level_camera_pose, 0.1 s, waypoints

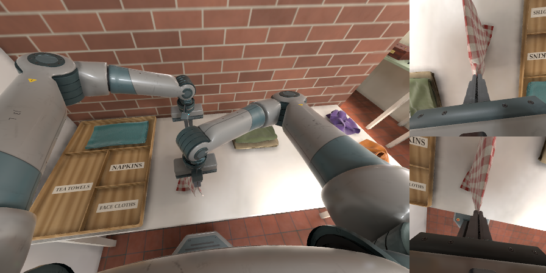R -29 560 222, 0 100 0, 98 0 18, 3. L -73 561 471, 0 100 -1, -98 0 -17, 3. Base. Head -7 51. Camera 1576, 0 78 63, 100 0 0
R493640305500600500598500518003 L482640368500600499402500483003 B500500500 E500500

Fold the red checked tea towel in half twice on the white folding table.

R505640313500600500599500517000 L494640374500600500401500483002 B501500500
